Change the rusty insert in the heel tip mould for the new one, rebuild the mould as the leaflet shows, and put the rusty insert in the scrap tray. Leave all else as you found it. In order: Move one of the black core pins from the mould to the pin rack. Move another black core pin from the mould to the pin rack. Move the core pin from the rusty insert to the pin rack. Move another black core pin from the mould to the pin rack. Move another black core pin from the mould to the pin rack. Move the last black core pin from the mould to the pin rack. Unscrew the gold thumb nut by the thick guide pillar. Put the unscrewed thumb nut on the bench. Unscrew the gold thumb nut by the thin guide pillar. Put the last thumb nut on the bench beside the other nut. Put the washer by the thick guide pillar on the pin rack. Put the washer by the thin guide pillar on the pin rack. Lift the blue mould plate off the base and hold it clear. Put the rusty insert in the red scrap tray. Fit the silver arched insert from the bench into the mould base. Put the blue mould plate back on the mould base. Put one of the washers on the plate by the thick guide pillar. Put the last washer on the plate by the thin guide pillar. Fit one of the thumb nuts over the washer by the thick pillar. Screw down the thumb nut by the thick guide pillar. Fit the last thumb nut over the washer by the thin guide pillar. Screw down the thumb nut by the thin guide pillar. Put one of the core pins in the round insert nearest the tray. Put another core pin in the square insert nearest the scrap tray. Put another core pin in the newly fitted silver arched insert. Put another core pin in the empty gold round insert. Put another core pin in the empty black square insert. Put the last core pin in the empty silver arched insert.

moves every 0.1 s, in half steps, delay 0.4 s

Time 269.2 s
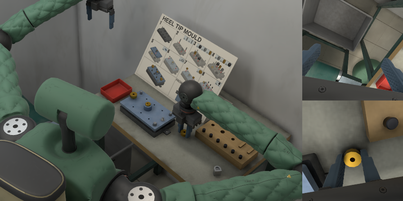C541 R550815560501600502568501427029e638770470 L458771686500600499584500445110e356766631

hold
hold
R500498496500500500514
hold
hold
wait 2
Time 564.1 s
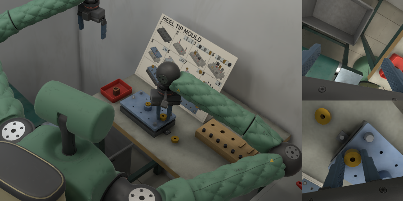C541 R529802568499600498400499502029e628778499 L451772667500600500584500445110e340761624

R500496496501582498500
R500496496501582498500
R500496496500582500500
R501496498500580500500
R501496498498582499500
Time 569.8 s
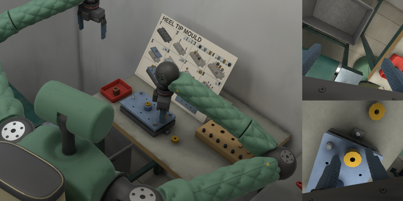C541 R528802568502600499487499401045e626788503 L451772667500600500584500445110e340761624

hold
hold
R501498498500500500496
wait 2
R499498497500500500496
hold
R499496497500500500496
hold
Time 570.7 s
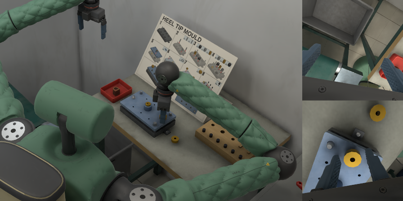C541 R528802568502600498488499401041e626788503 L451772667500600500584500445110e340761624

R501498498502500501496
hold
R502498496500500500496
hold
R502498496500500500496
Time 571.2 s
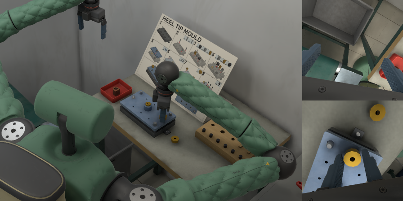C541 R528802568502600498488499401030e626788503 L451772667500600500584500445110e340761624

hold
R499498497500500500505
hold
hold
hold
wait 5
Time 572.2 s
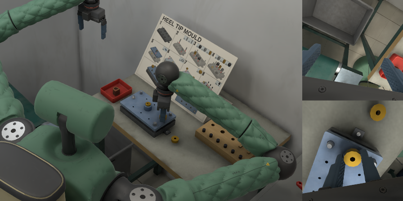C541 R528802568502600499488499401029e626788503 L451772667500600500584500445110e340761624

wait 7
R501498498500512500500
R501498498500544500500
R501498498500570500500
R502498496500582500500
R502498496500582500500
R502496496500580500500
R499496497500582500500
R499496497500582500500
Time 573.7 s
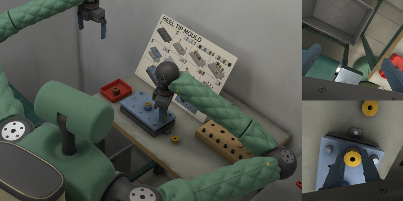C541 R528802568501600498453499412029e626786502 L451772667500600500584500445110e340761624

R499496497500582500500
R499496497498582499500
R499496497498580499500
R499496497500582500500
R499496497501582498500
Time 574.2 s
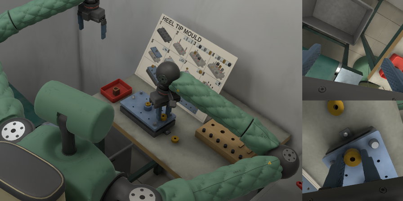C541 R529802568500600498408499461029e627784501 L451772667500600500584500445110e340761624

R500496496501582498500
R502496496500580500500
R502496496500570500500
R499496497500538500500
hold
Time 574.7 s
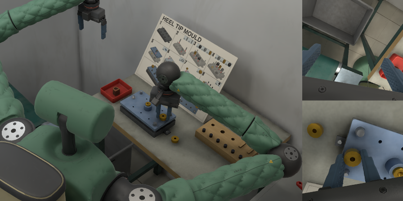C541 R529802568499600498409500541029e628780500 L451772667500600500584500445110e340761624

R499496497
R499496497500500500500
hold
hold
R499496497500500500516e496520507
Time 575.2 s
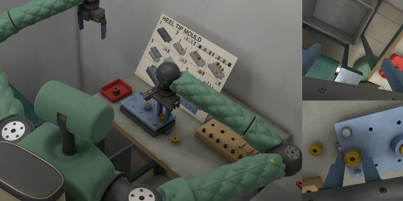C541 R528802568498600499432500574029e628778499 L451772667500600500584500445110e340761624

hold
hold
R502498496
hold
hold
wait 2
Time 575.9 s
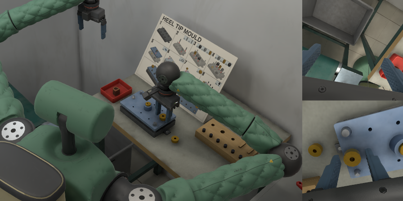C541 R528802568498600499432500574045e628780500 L451772667500600500584500445110e340761624

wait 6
R501498498500500500496
hold
hold
R499496497500500500496
hold
R500498496500500500496
hold
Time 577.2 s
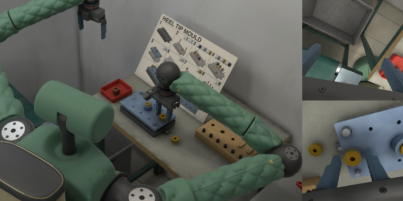C541 R529802568498600499432500574041e628780500 L451772667500600500584500445110e340761624

R501498498500500500496
hold
R501496498500500500496
hold
R501496498502500501496
